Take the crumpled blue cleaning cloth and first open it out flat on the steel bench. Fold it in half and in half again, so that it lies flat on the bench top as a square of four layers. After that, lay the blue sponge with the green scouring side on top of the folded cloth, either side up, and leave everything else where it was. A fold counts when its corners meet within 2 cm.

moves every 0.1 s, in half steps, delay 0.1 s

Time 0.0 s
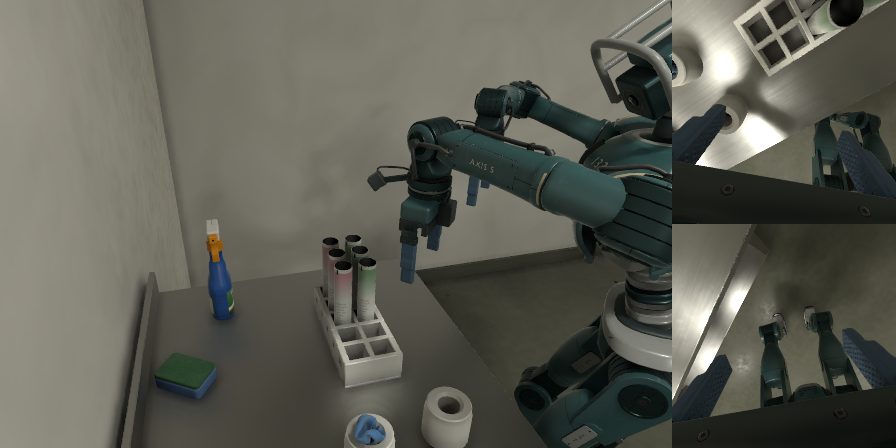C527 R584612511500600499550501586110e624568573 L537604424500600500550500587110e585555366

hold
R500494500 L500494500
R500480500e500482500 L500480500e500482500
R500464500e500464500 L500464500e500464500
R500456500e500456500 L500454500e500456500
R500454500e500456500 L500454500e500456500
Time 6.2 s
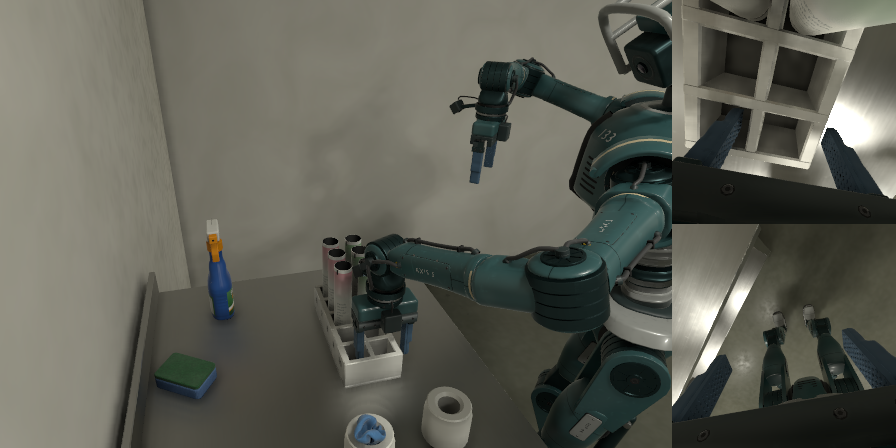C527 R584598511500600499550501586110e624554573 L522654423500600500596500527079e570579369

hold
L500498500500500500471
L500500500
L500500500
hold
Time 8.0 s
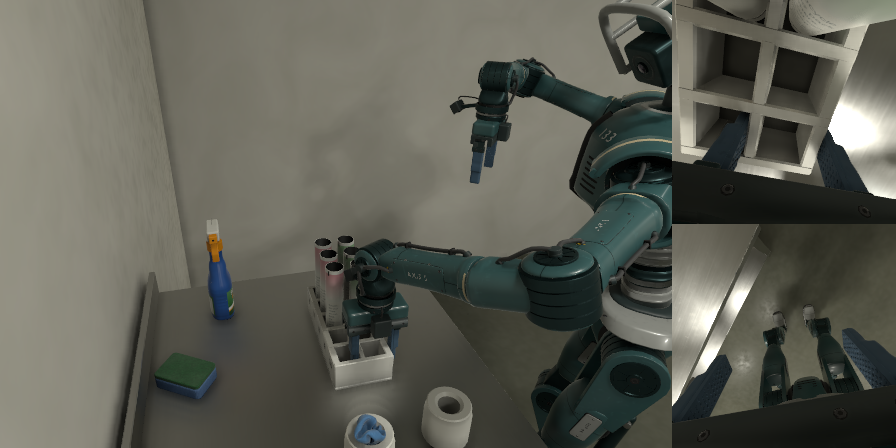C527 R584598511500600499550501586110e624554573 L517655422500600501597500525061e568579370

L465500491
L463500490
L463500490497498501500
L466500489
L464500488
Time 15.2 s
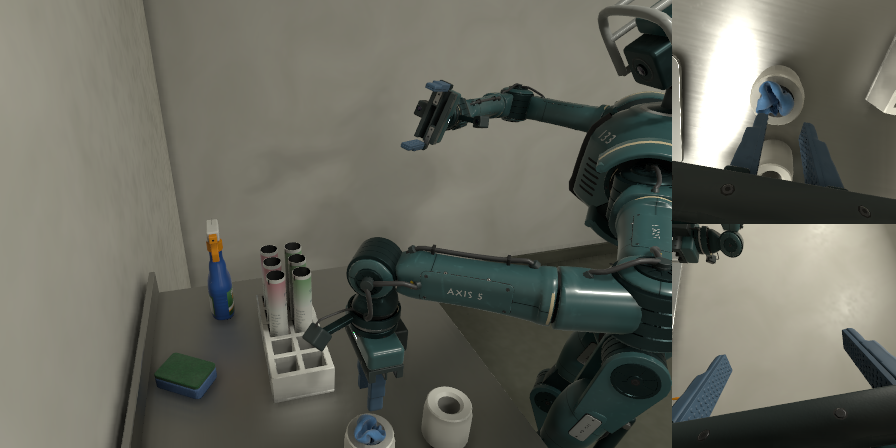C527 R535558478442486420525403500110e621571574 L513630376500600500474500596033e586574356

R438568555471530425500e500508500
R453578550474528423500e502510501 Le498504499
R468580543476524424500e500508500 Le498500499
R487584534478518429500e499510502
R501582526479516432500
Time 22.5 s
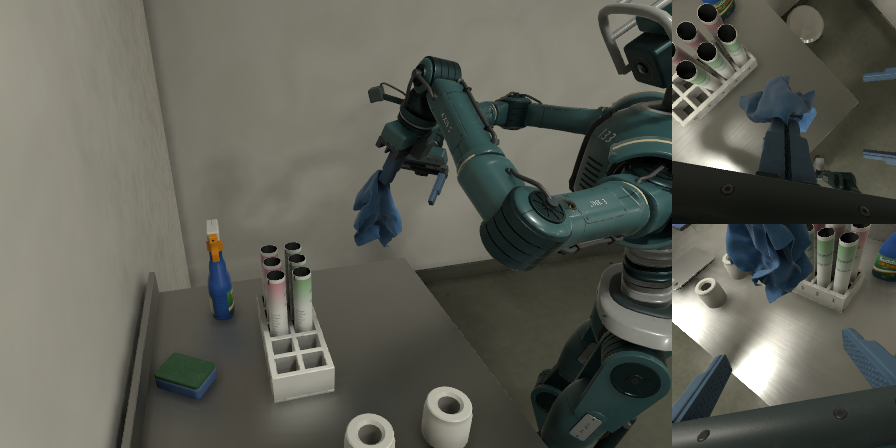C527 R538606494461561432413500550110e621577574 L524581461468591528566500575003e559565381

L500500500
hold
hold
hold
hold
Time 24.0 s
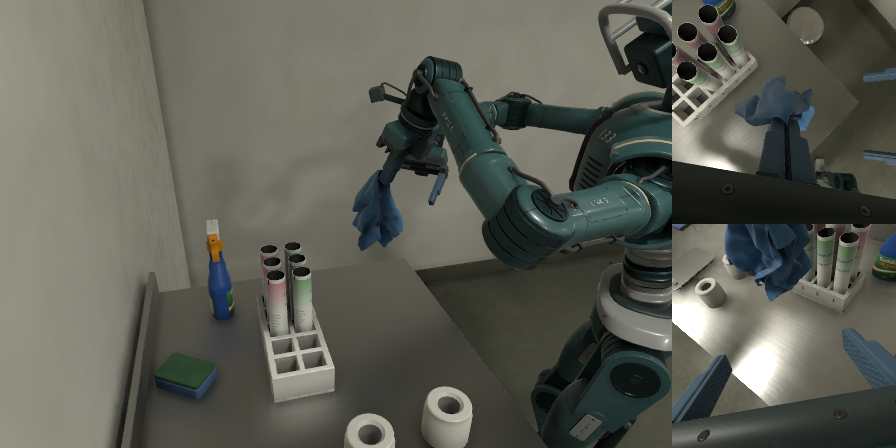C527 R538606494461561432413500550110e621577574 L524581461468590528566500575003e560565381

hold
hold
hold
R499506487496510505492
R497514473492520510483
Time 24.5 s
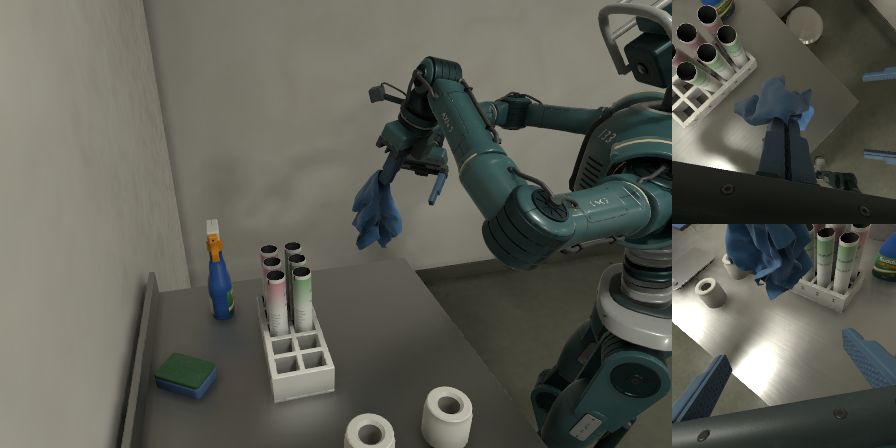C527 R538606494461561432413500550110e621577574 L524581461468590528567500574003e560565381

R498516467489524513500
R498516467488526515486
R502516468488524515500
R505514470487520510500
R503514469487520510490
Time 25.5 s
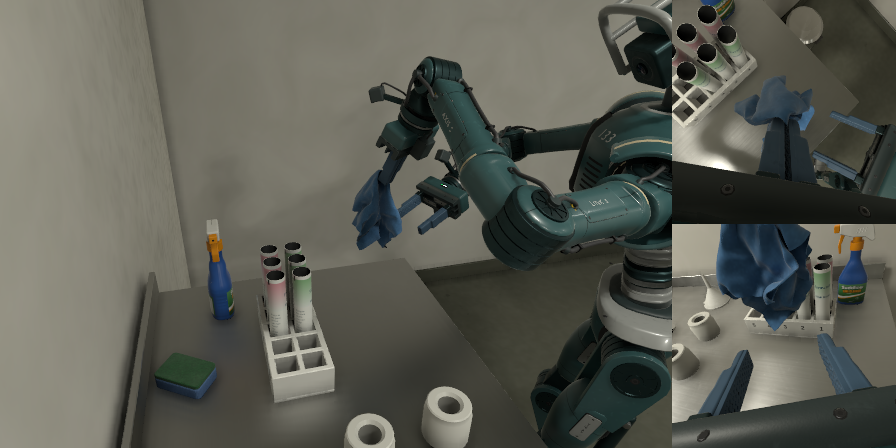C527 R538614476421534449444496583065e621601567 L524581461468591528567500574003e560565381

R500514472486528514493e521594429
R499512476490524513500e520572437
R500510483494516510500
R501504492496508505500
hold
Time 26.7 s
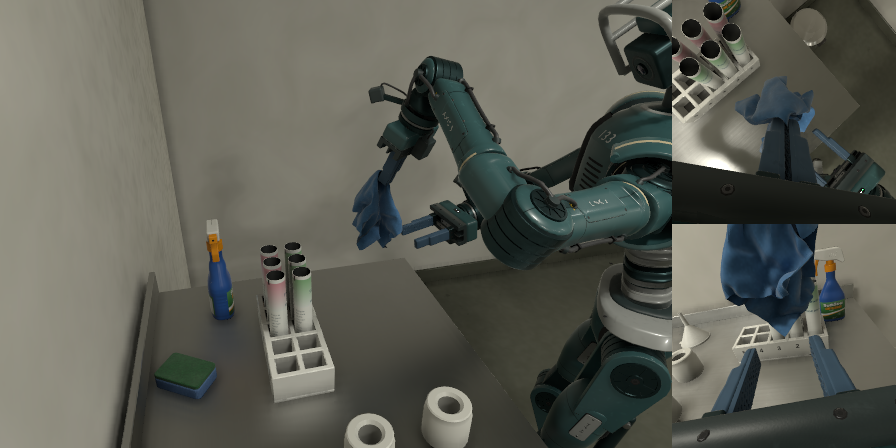C527 R538618469408518466464495593049e626624550 L524581461466591526560500580003e559565381

R500502500522496509500 L497500501500448500500
R500500500522496509500 L497500501500446500500
R501500498522496509500 L498498499500446500500
R502500501522496509500 L498498499500446500500e488478532
R502500501522496509500 L498500499499446502500e490472531
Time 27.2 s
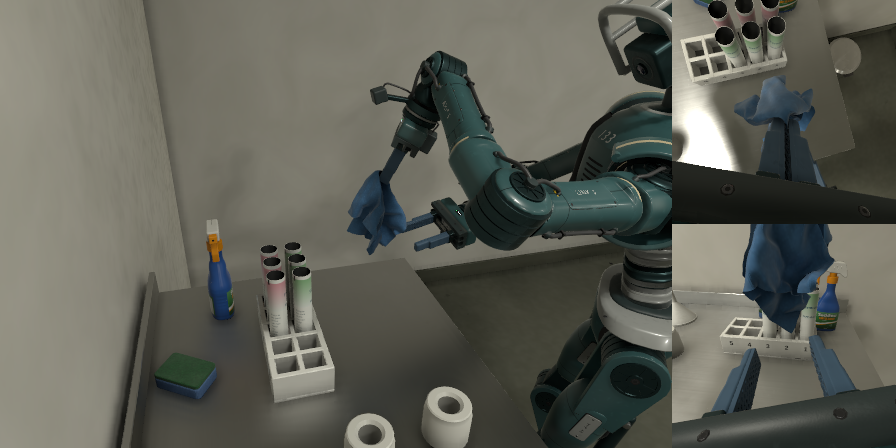C527 R538618469408517466462472588049e624620552 L523581461458591507515500599003e556562389

R500500500523496507500 L498500499499446502500e494464532
R501500498523496507500 L501500498500446500500e497460529
R501500498522496509500 L501500498500446500500e501456530
R500500500522496509500 L503500499500446500500e503456531
R500500500522496509500 L503500499500446500500e505456532
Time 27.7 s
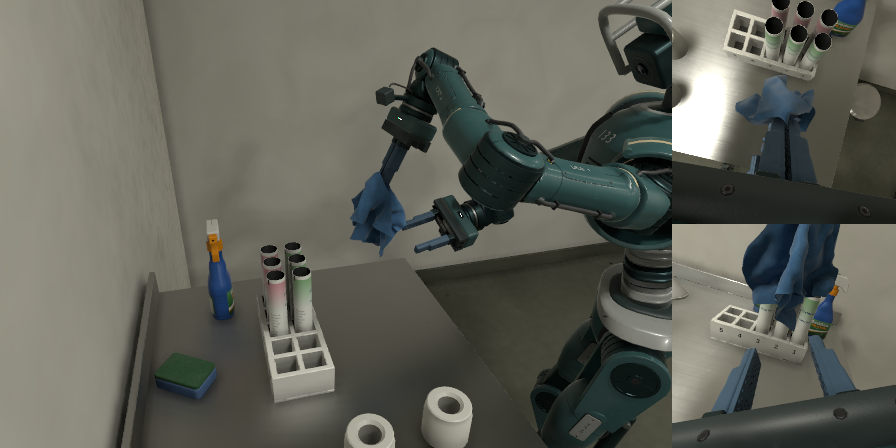C527 R538618469408517466462451578049e621614555 L523581461460590484464500593003e554552397

R502500501522494509500 L502500501500446500500e505458532
R502500501521496508500 L502500501500446500500e507458533
R500500500519496505500 L502500501502450501500e510458530
R501500498515496506500 L503498499502458501500e512464524
R501502498511498504500 L503498499500470500500e510474519
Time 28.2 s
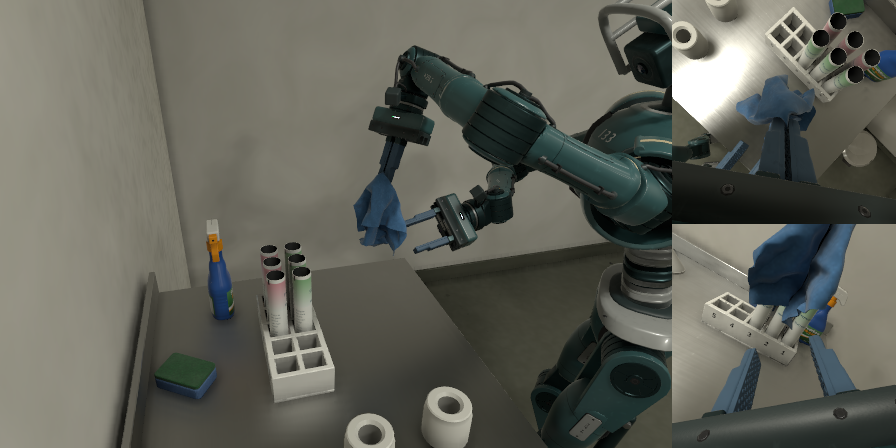C527 R538618469408518466463434565049e618609556 L524581461473591468423500564003e556540406

R500500500507500503500 L502500501500484500500
hold
hold
hold
hold
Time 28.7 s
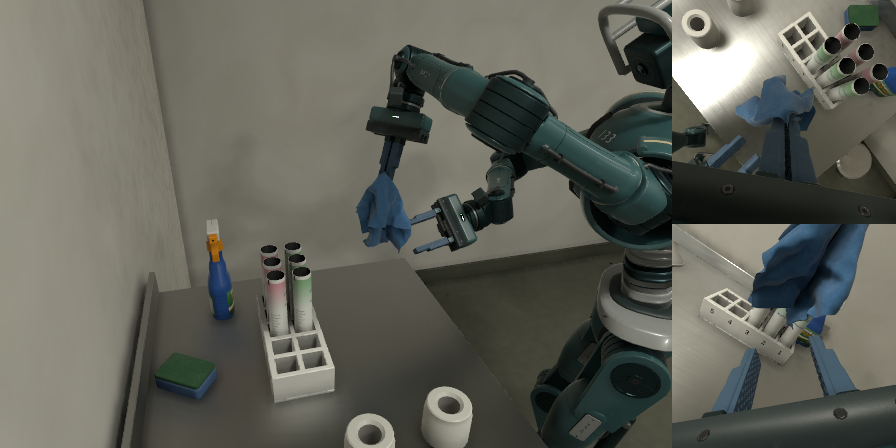C527 R538618469408517466464430562049e618607556 L524581461476591465417500556003e557537408

hold
hold
hold
hold
hold
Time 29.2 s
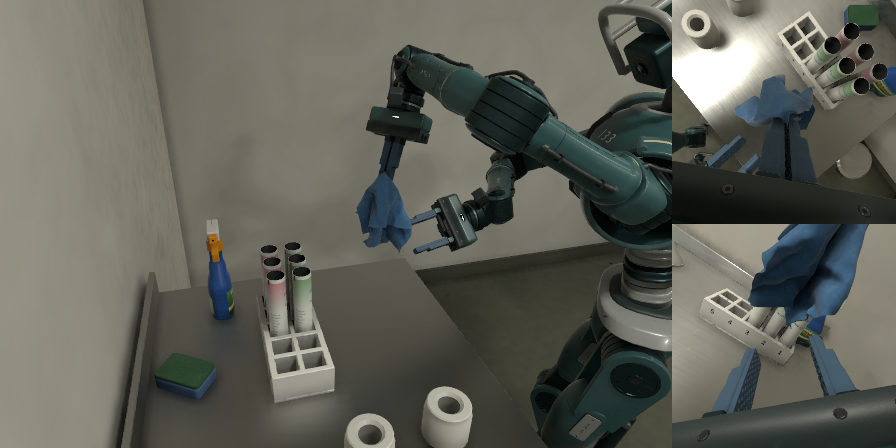C527 R538618469408517466464430562049e618607556 L524581461476591465417500556003e557537408

hold
hold
hold
hold
hold
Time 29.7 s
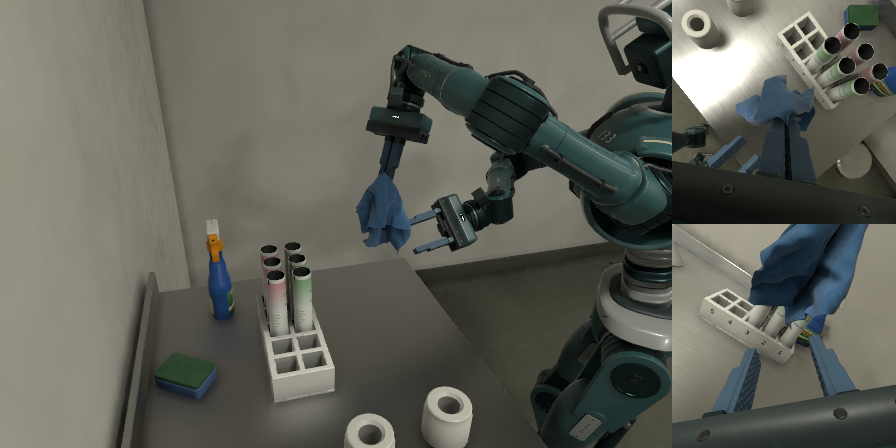C527 R538618469408517466464430562049e618607556 L524581461476591465417500556003e557537408

hold
hold
hold
R495502502499494508500
R490504505498488516500
R488506508497484525500
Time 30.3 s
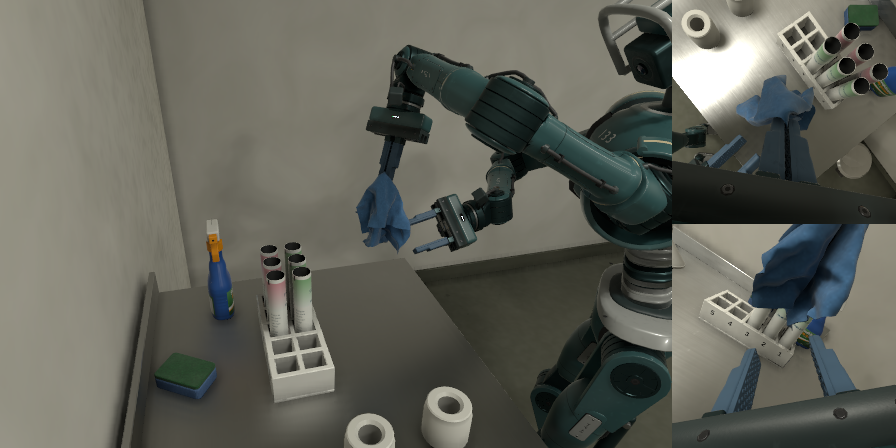C527 R538618469408515464465430562049e619608557 L524581461476591465417500556003e557537408

R486504508495482528500e531542508
R486504508497480531500e537552497
R486504508497480531500
R490504505497484525500
R491506501501488515500e549576446
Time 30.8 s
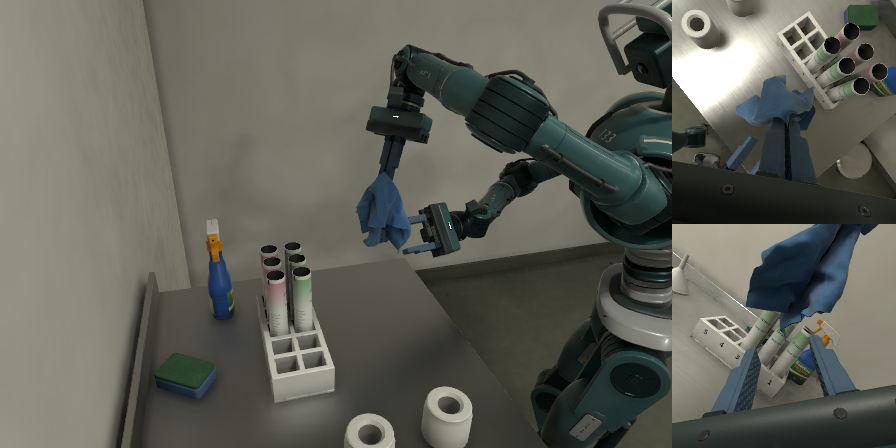C527 R534619471415490448474423559049e628622557 L524581461476591465417500556003e557537408

R488502498503490510500e559588409
R486506509500488511497e563584376
R478516517501480515500e530546383
R472510513499472519497
R470510506498472516500
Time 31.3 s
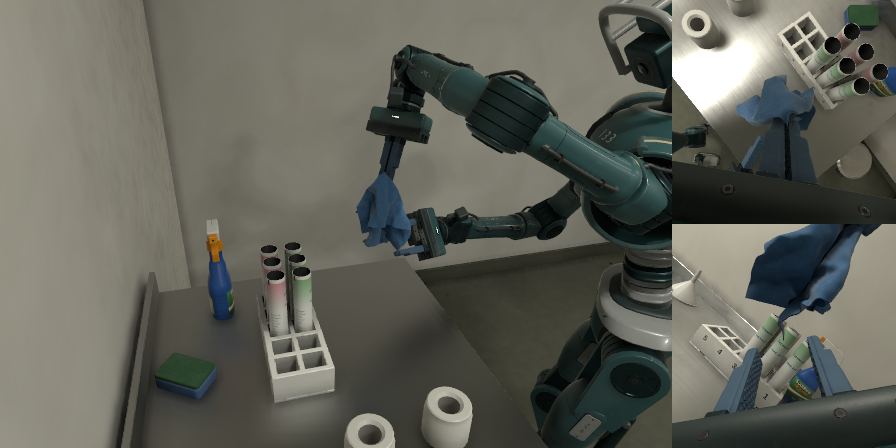C527 R530622472425481437474420554046e641641532 L524581461476591465417500556003e557537408

R476504501499478513500
R489500500500488506500
hold
hold
hold
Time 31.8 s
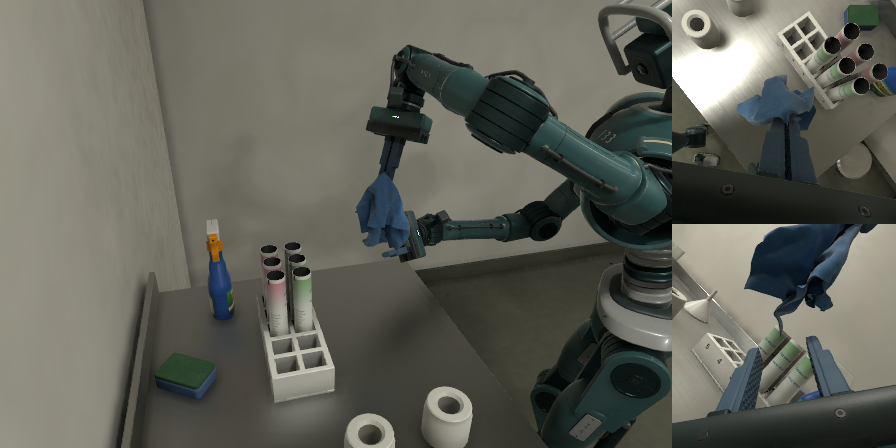C527 R525623472438474426473418551044e633636526 L524581461476591465417500556003e557537408

hold
hold
hold
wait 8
R491496486500500500497
R481492471
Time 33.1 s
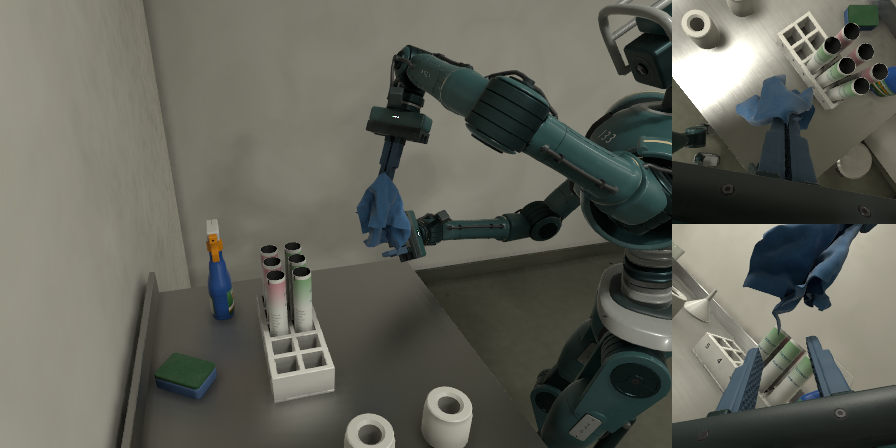C527 R525623472438474426473418551044e633636526 L524581461476591465417500556003e557537408

R477488465500500500496
R478490468500500500494e475478488
R480490469e472476494
R481492471e478476491
R488494480e486484492
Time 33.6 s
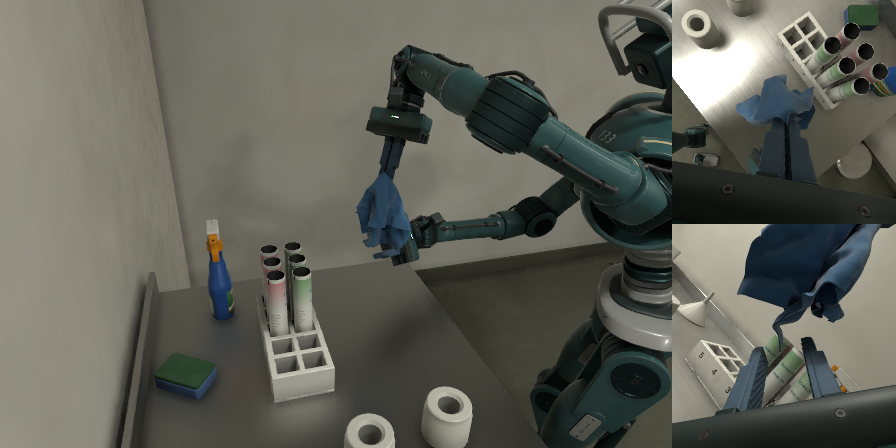C527 R520621464438474426473418551035e626630522 L524581461476591465417500556003e557537408

hold
hold
R501500503500500500465
hold
hold
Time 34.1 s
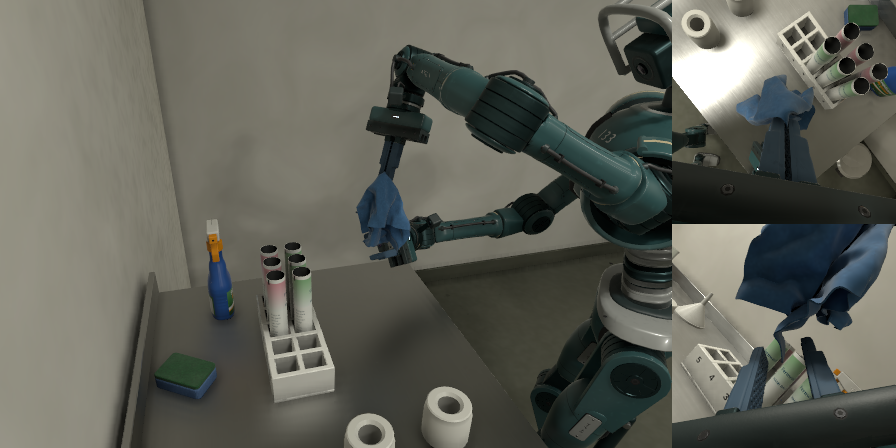C527 R518620462438474426473418551030e624628521 L524581461476591465417500556003e557537408

hold
hold
hold
hold
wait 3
R507492503504516491500 L498504493505498498500e504498491
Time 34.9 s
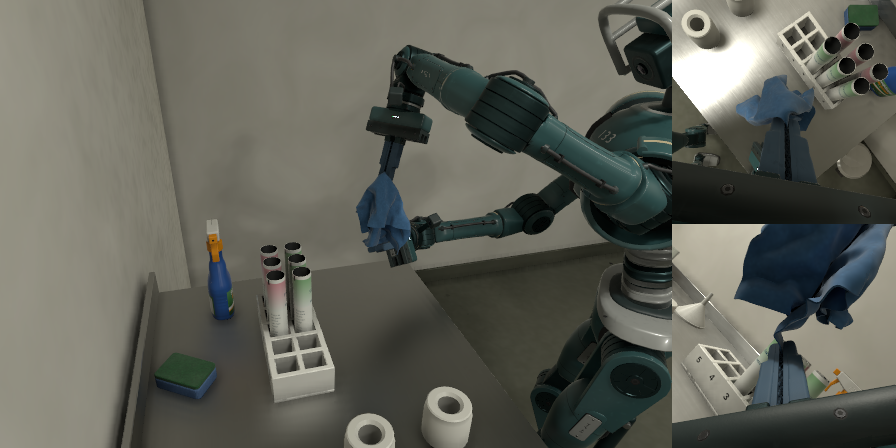C527 R518620462438474426473418551002e624628521 L524581461476591465417500556003e557537408

R517484507505530481500 L498508489509496493500e506500479
R524480505505530481500 L498508489511498494500e504502478
R522478500504524484500 L497508490508498495500e505502482
R517480500501522487500 L497508492506498496500e504502484
R519484505502526484500e449410583 L497508490508498495500e502504484
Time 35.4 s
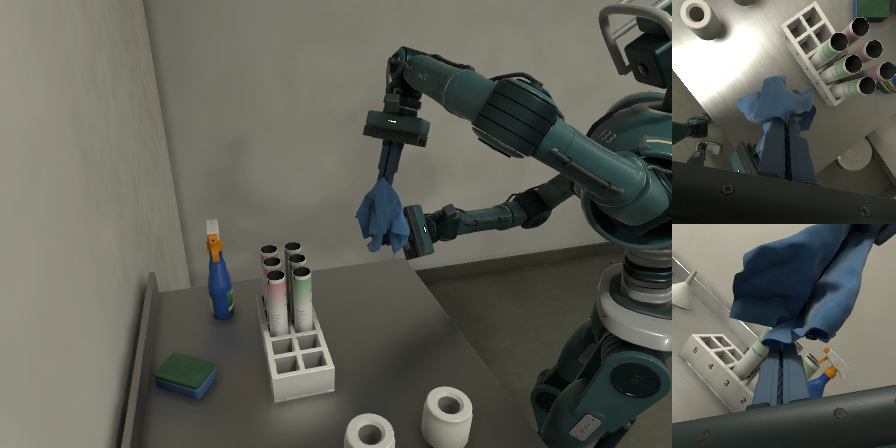C527 R522616462421486440474420553002e627629537 L524583459481594471416500555003e558537404

R524482509504534478500e448404557 L498510489511498494500
R525484512506540472500e456422524 L498510484512496492500
R523480513506538472500 L497510486512496492500
R522476511496532471500 L495512485514496492500
R516474508480522469500 L495512485513496494500
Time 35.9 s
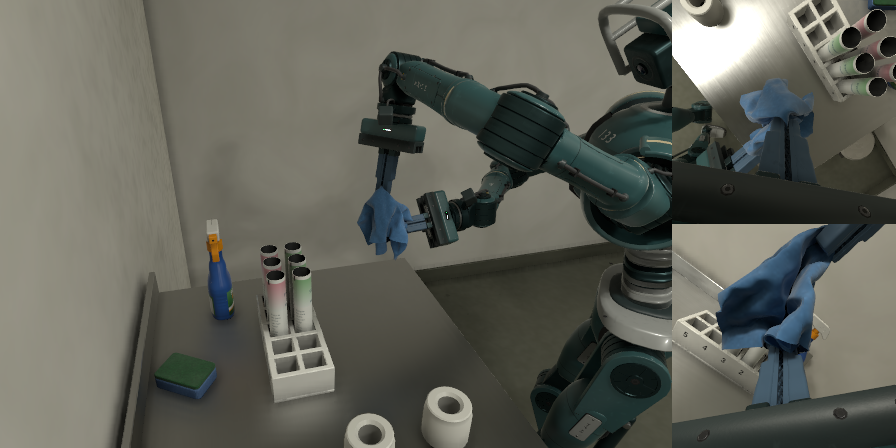C527 R529610466406505468476423559002e616609550 L523585456488597480415500552003e559540398

R511474504469516469500 L497510486512496492500
R509474505465514469500 L497510486512498492500
R508472507464514471500 L497512486514498492510
R506472507464514471500e491494484 L496512483516496491508
R507472505465512469500e490492481 L495512485519494490515
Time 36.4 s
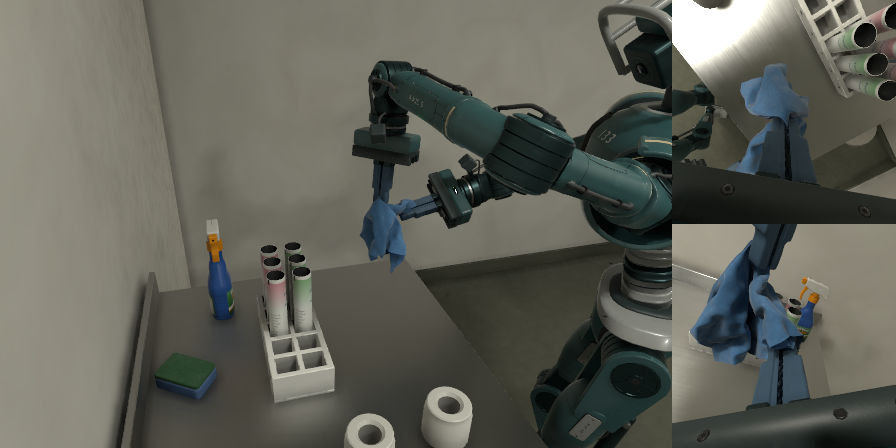C527 R532603468406527479468450581002e613608545 L522588452495600493413500550006e560545390

R506470507465512469500e492496477 L495512485521494489500
R504472506465514469500e492496476 L496512483521494489520
R502474505467514470500 L496512483520494488500
R500472504474504473500 L496512483520494488514
R499470504490486477500 L496512483521494489500
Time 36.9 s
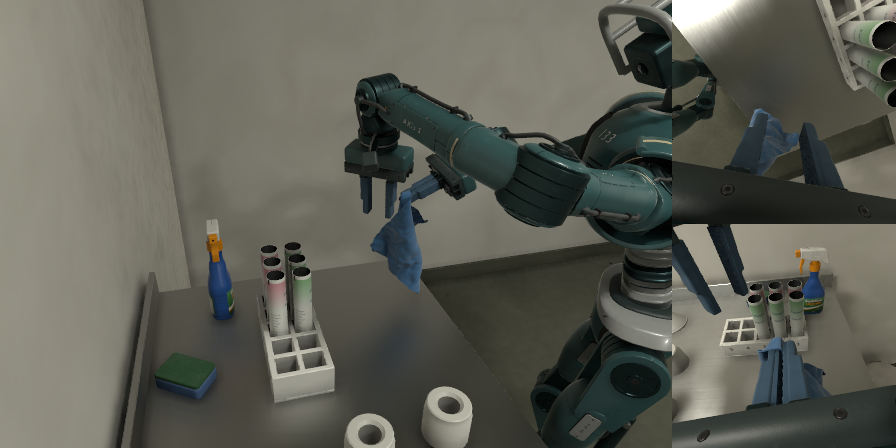C527 R534595469414546479471490595002e611606539 L521591447506599512411500545033e562552382

R499468502503470482500 L498510484523494490507
R497468501508460484500 L499510485523494490500
R495468502513456484500 L499510485525494490504
R495468502513456484500 L501510487526494489500
R496470500512456485500 L501510486526494489504
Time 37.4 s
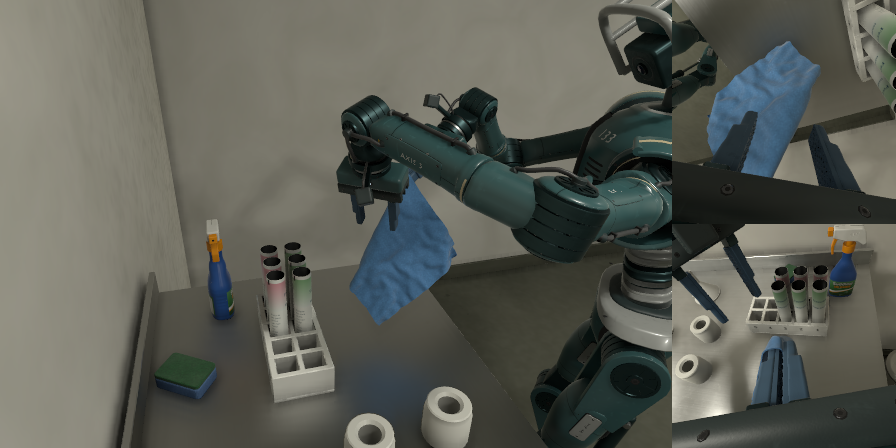C527 R533587470434562459445497583002e607596540 L520594443514593534408499540053e566559374

R497470503512456485500e486426499 L501508486526494489500
R497468503512458485500e490422494 L501508486525494490504
R496472505511462487500e490426481 L501508486525494490500
R499480502508472490500e496440483 L501506487521496491500e511512487
R499490502e498466495 L500504494510498495500
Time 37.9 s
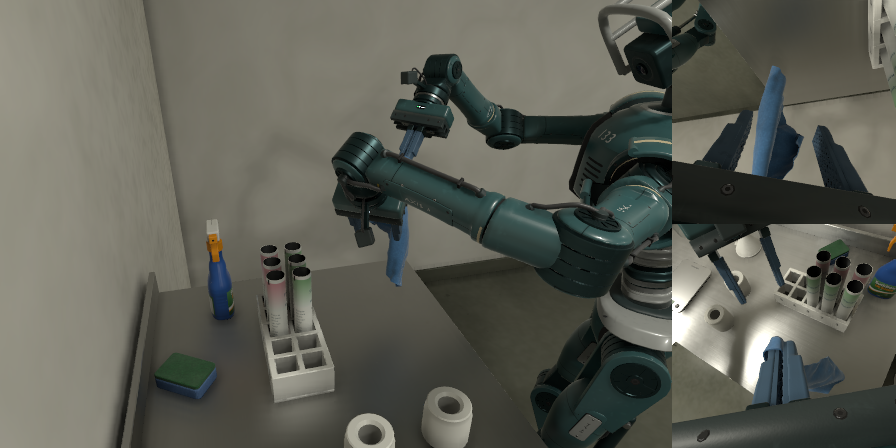C527 R532578471464575445416499555002e604577538 L520597439520580557406499535061e571566368

L500500500
R499502502500500500500
R500502500
hold
hold
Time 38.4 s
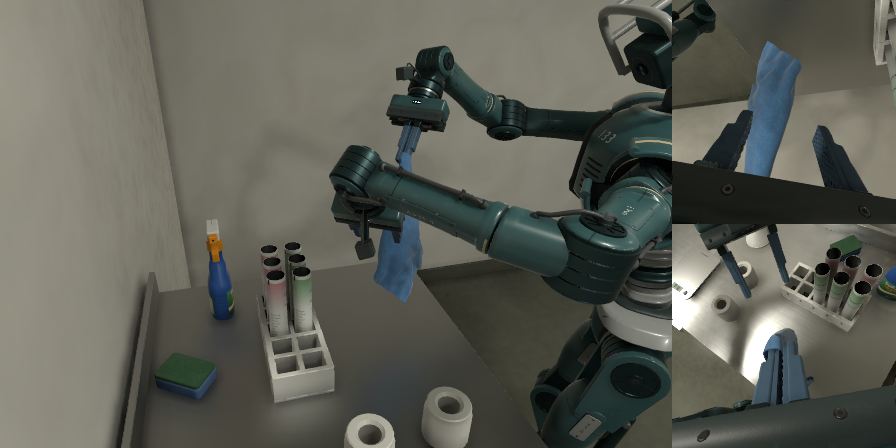C527 R532577471468577444413500550002e604572537 L520597438521577561406500534061e572567367

hold
hold
R500500500500498500500
hold
hold
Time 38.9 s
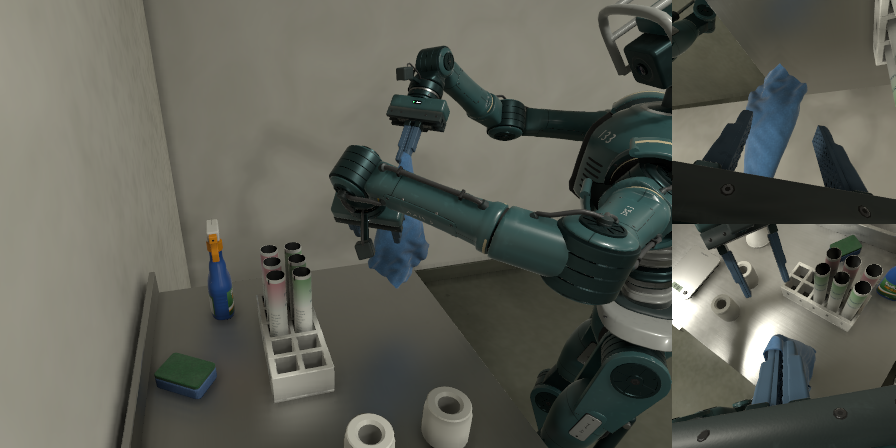C527 R532577471468577444413500550002e604572537 L520597438521577561406500534061e572567367

hold
hold
hold
hold
hold
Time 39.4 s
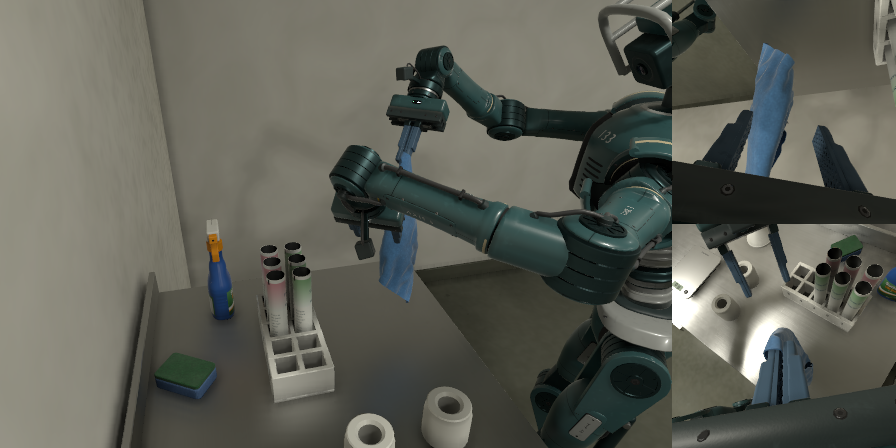C527 R532577471469577444413500549002e604572537 L520597438521577561406500534061e572567367

hold
hold
hold
hold
hold
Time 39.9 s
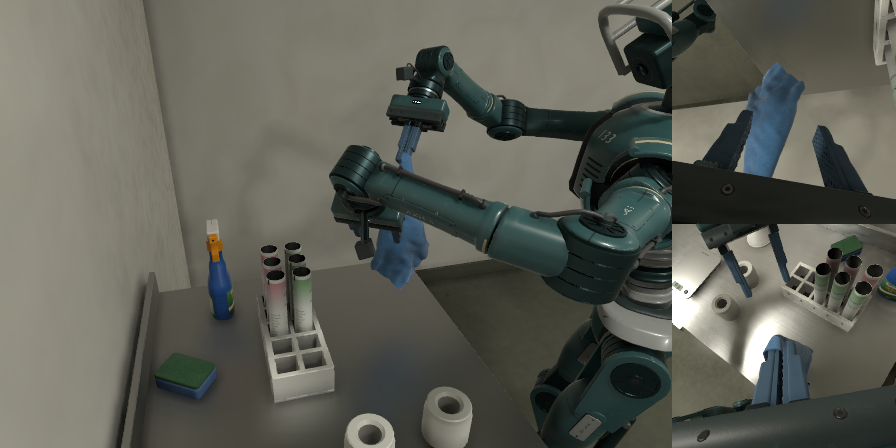C527 R532577471469577444413500549002e604572537 L520597438521577561406500534061e572567367

hold
hold
hold
hold
hold
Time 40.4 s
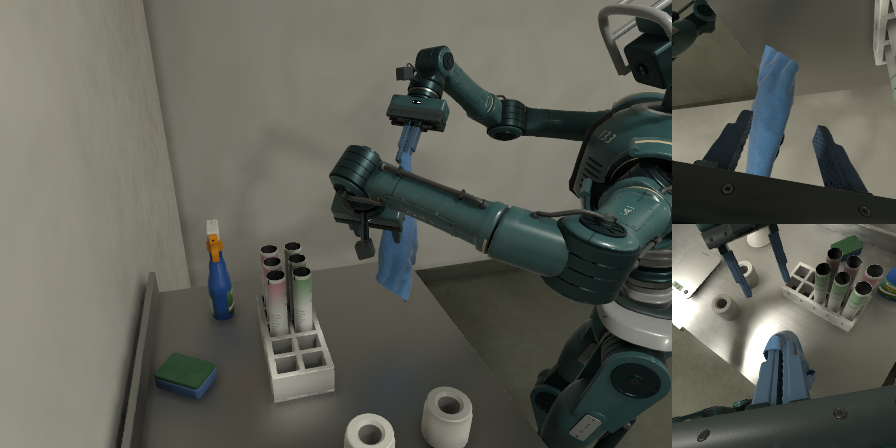C527 R532577471469577444413500549002e604572537 L520597438521577561406500534061e572567367

hold
hold
hold
hold
hold
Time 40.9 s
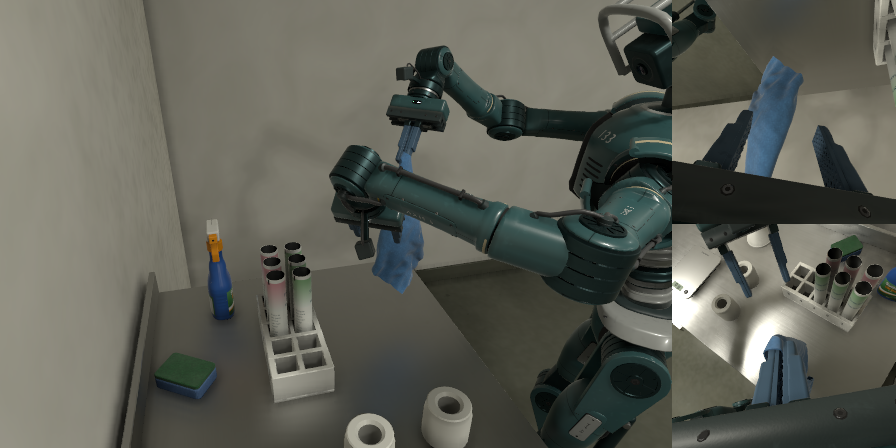C527 R532577471469577444413500549002e604572537 L520597438521577561406500534061e572567367

hold
hold
hold
hold
hold
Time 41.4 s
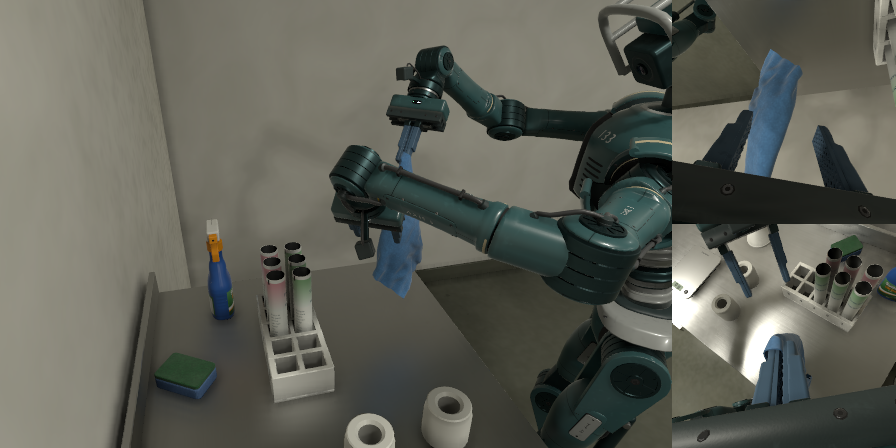C527 R532577471469577444413500549002e604572537 L520597438521577561406500534061e572567367

hold
hold
hold
hold
hold
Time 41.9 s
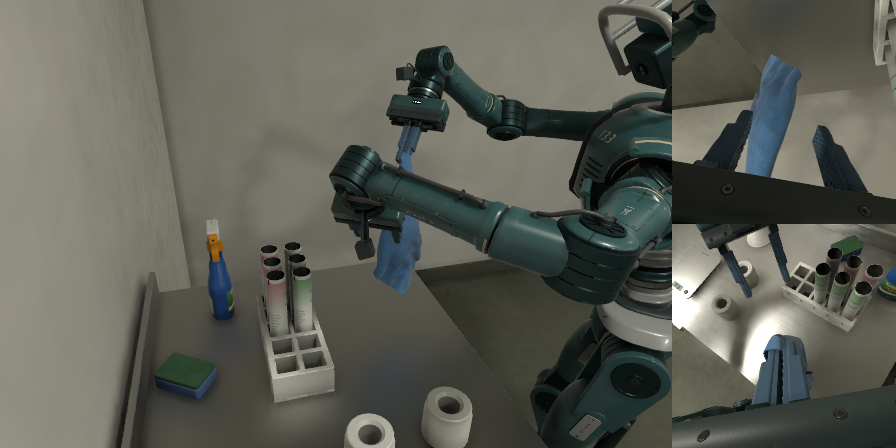C527 R532577471469577444413500549002e604572537 L520597438521577561406500534061e572567367

hold
hold
hold
hold
hold
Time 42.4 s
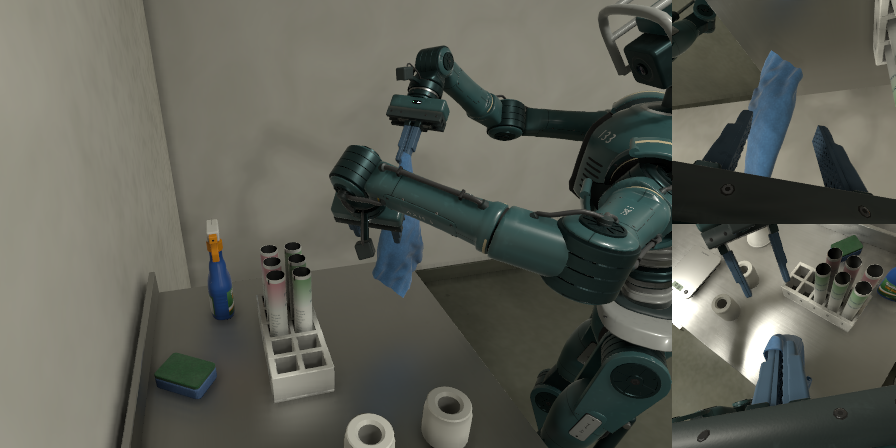C527 R532577471469577444413500549002e604572537 L520597438521577561406500534061e572567367

hold
hold
hold
hold
hold
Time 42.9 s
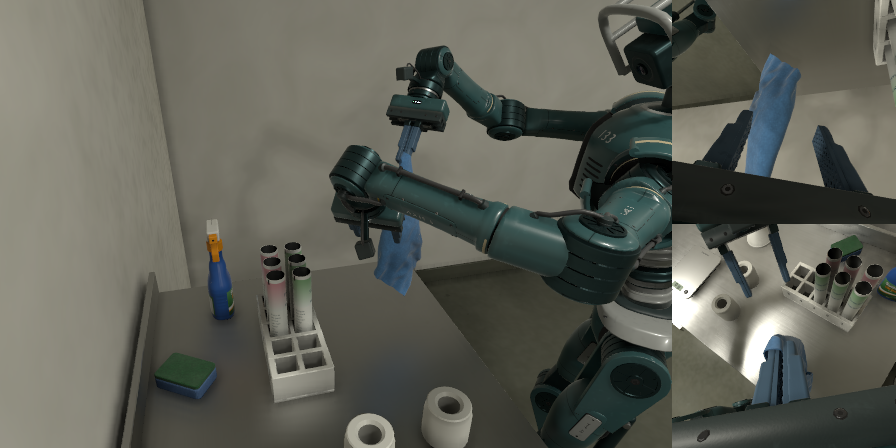C527 R532577471469577444413500549002e604572537 L520597438521577561406500534061e572567367

hold
hold
hold
hold
hold
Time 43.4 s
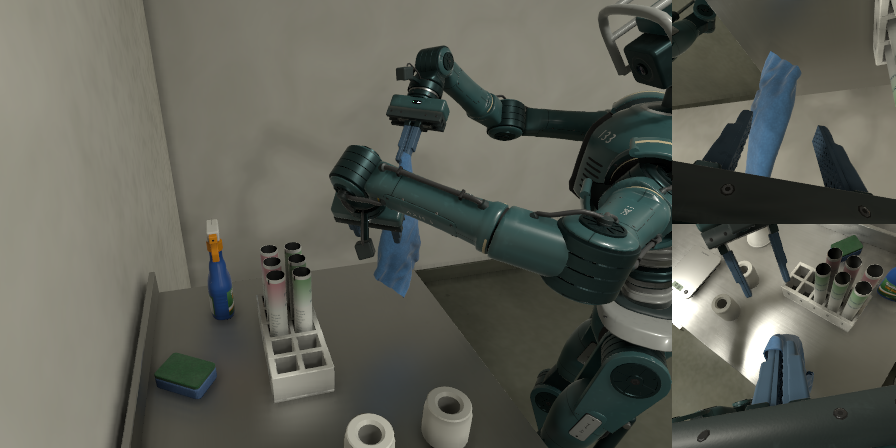C527 R532577471469577444413500549002e604572537 L520597438521577561406500534061e572567367

hold
hold
hold
hold
hold
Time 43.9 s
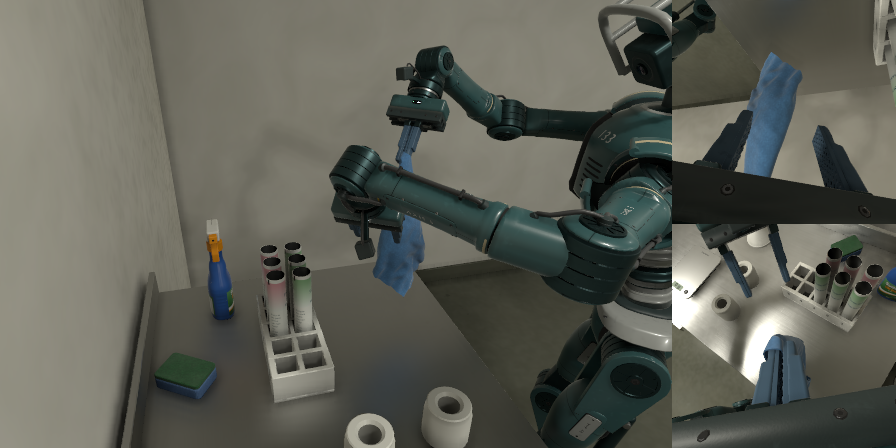C527 R532577471469577444413500549002e604572537 L520597438521577561406500534061e572567367

hold
hold
hold
hold
hold
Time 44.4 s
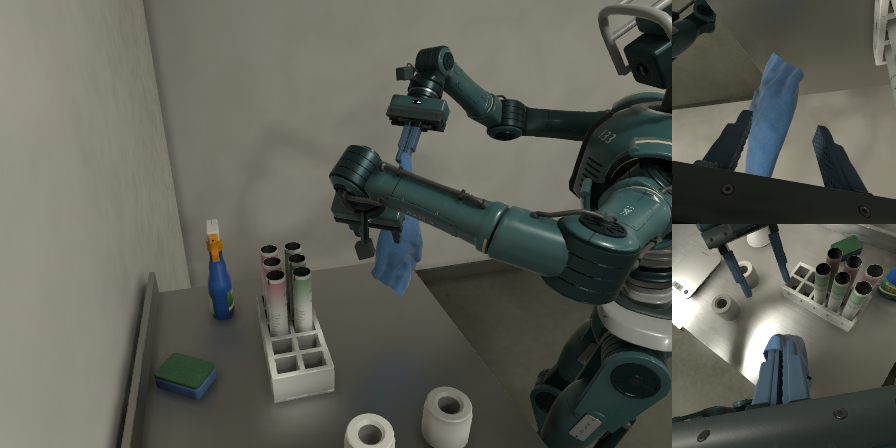C527 R532577471469577444413500549002e604572537 L520597438521577561406500534061e572567367

hold
hold
hold
hold
hold
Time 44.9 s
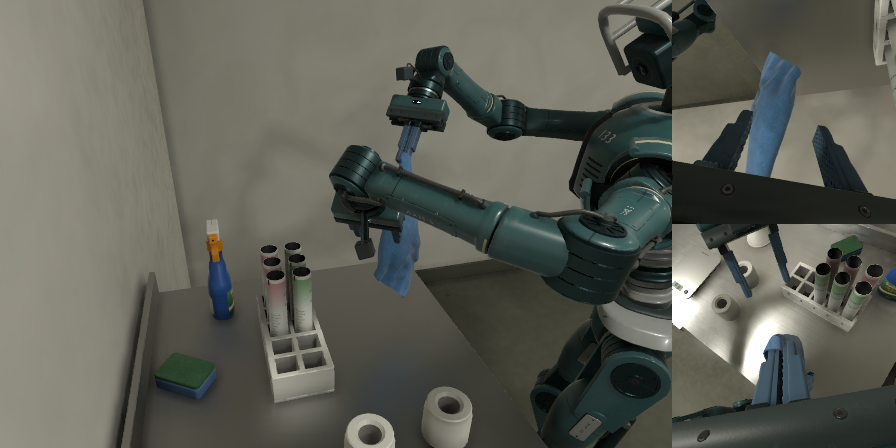C527 R532577471469577444413500549002e604572537 L520597438521577561406500534061e572567367

hold
hold
hold
hold
hold
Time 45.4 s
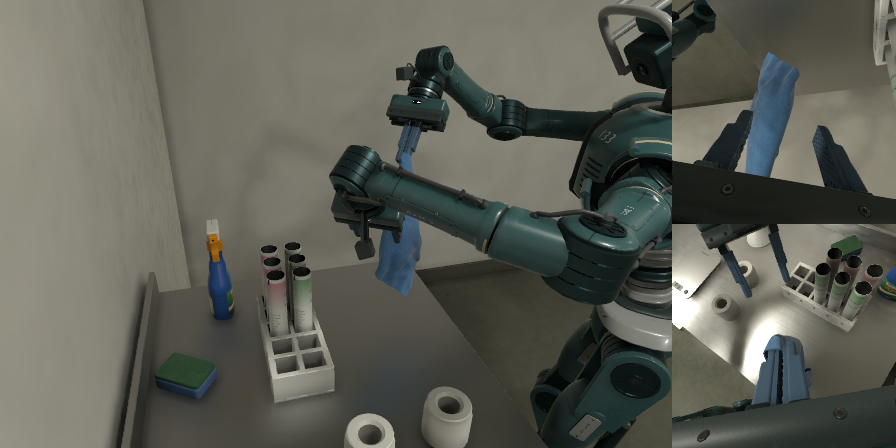C527 R532577471469577444413500549002e604572537 L520597438521577561406500534061e572567367

hold
hold
hold
hold
hold
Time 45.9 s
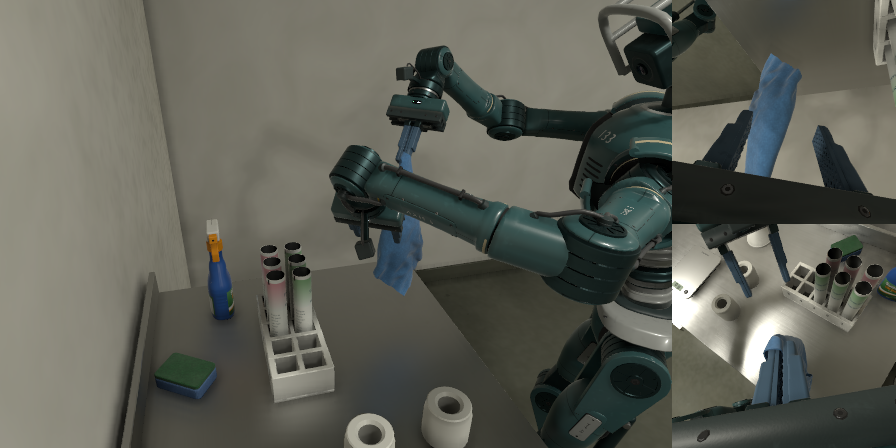C527 R532577471469577444413500549002e604572537 L520597438521577561406500534061e572567367

hold
hold
hold
hold
hold
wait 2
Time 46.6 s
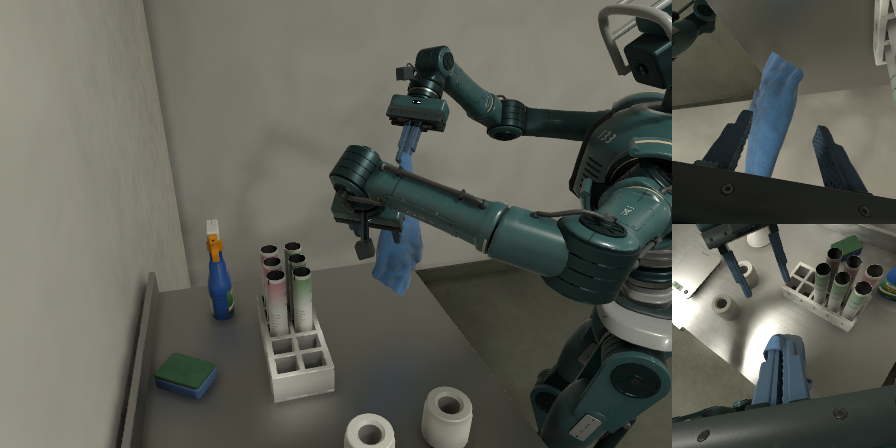C527 R532577471469577444413500549002e604572537 L520597438521577561406500534061e572567367

hold
hold
hold
hold
hold
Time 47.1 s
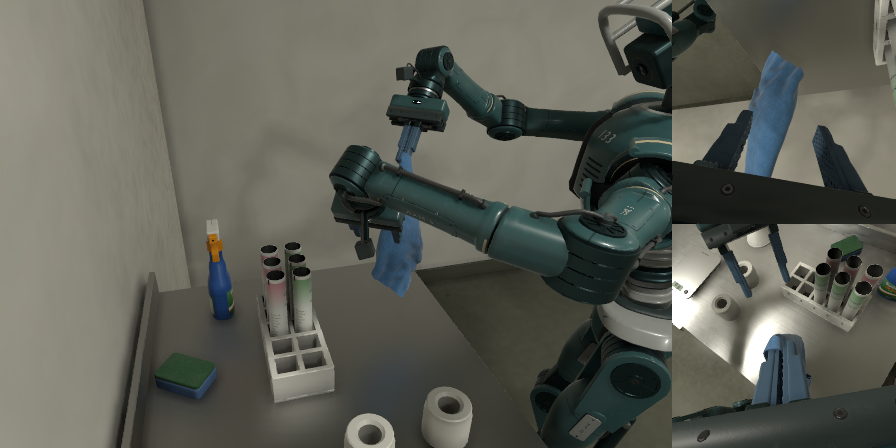C527 R532577471469577444413500549002e604572537 L520597438521577561406500534061e572567367

R507498498503482508500
R516498498504464517500
R519500496505456519500
R519500496506456517500
R519500495506456517500
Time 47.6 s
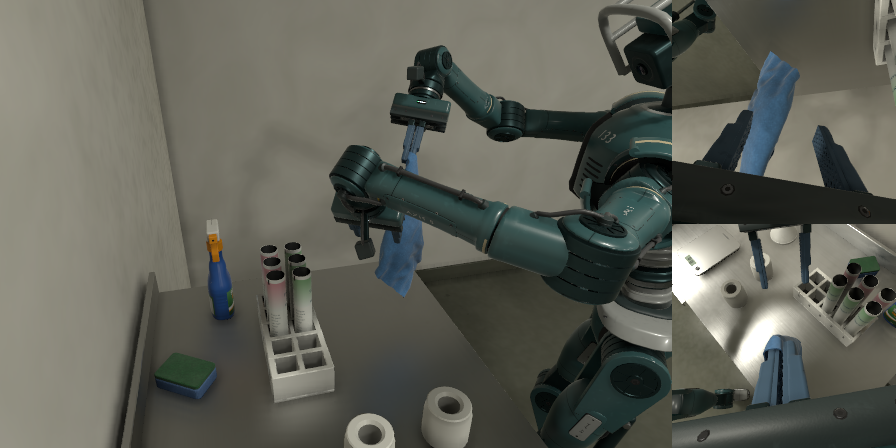C527 R535577471475576439404488525002e604573538 L520597438521577561406500534061e572567367

R519500496506456517500
R519500496506456517500
R519498496505456519500e500484500
R519500496505458519500e500480504
R518500498506458517500
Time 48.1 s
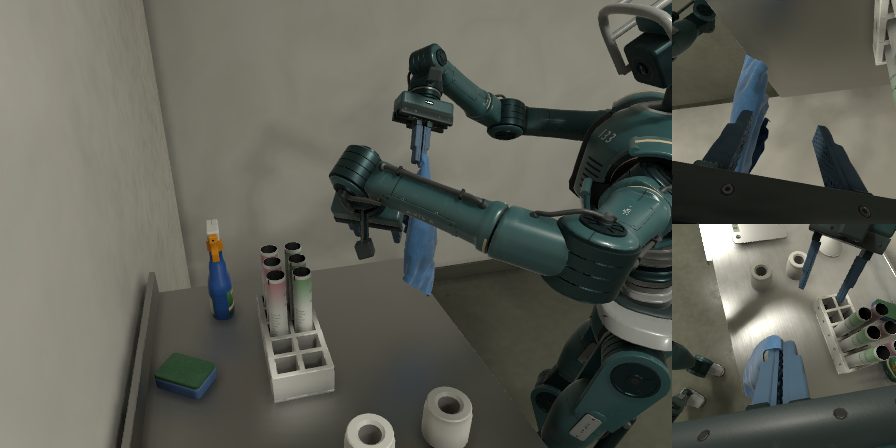C527 R540577470489576436406472482002e603572536 L520597438521577561406500534061e572567367

R518502498506456517500
R519502496506456517500e502478494
R520500499505456519500e501474498
R519500501505456519500e500474494
R518502498506458517500e502476490
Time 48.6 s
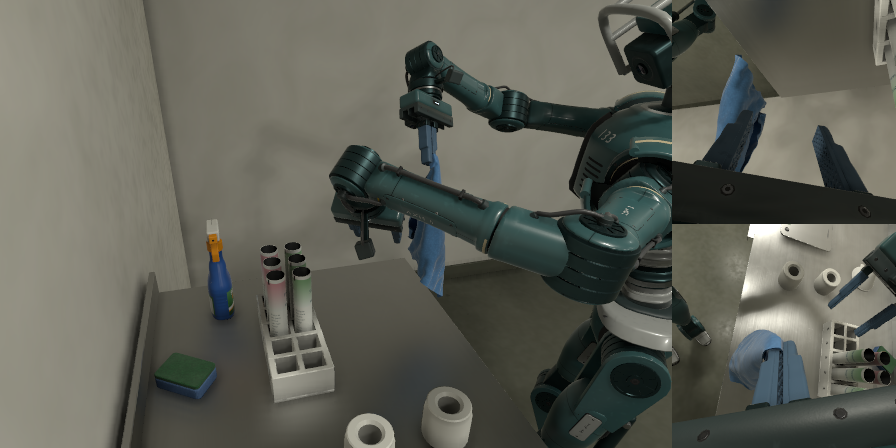C527 R545577469503579438427459445002e604567535 L520597438521577561406500534061e572567367

R515502499505464515500e502474494
R508500501503478510500
hold
R500500500
hold
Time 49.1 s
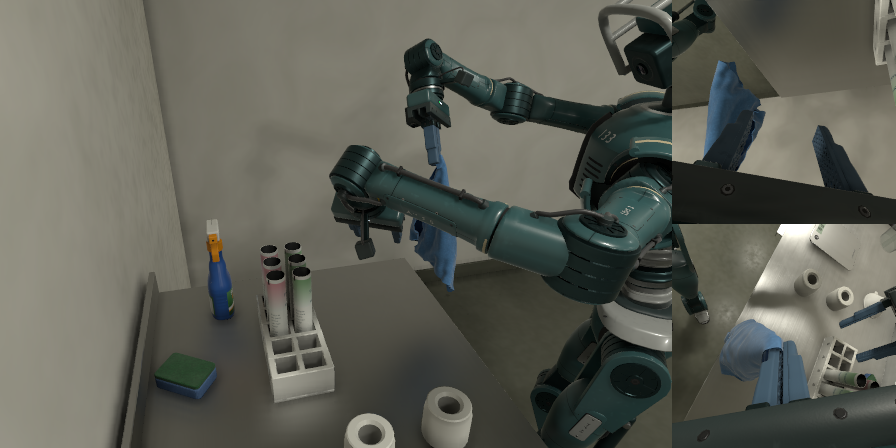C527 R548577469508581442445455429002e604562534 L520597438521577561406500534061e572567367

hold
hold
hold
hold
hold
